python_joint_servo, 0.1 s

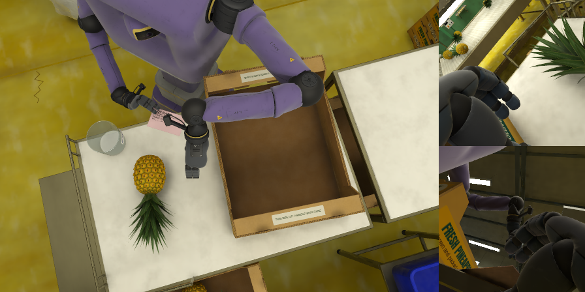R joints 23 6 -63 60 -7 63 35, 331 115 4, 10 99 -8, 1 8 100, 48, tips 17 10 105, 26 73 107, 7 73 107. L joints 114 69 -105 124 63 -87 84, 443 360 221, 1 1 -100, -87 -49 -1, 42, tips 16 -11 106, 26 -69 106, 7 -69 106. Torso joints 588. Camera 530 497 1228, -16 -9 -98, -49 87 0
right.servo_j([0.404, 0.106, -1.103, 1.051, -0.115, 1.103, 0.610])
right.gripper.move(0.048)
right.move_thumb(0.017, 0.010, 0.105)
right.move_index(0.026, 0.073, 0.107)
right.move_middle(0.007, 0.073, 0.107)
left.servo_j([1.986, 1.212, -1.839, 2.162, 1.097, -1.512, 1.457])
left.gripper.move(0.042)
left.move_thumb(0.016, -0.011, 0.106)
left.move_index(0.026, -0.069, 0.106)
left.move_middle(0.007, -0.069, 0.106)
torso.move(0.588)

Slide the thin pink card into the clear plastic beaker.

right.servo_j([0.403, 0.106, -1.103, 1.052, -0.115, 1.103, 0.609])
right.gripper.move(0.039)
right.move_thumb(0.017, 0.013, 0.105)
right.move_index(0.026, 0.068, 0.107)
right.move_middle(0.007, 0.068, 0.107)
left.move_middle(0.007, -0.069, 0.107)
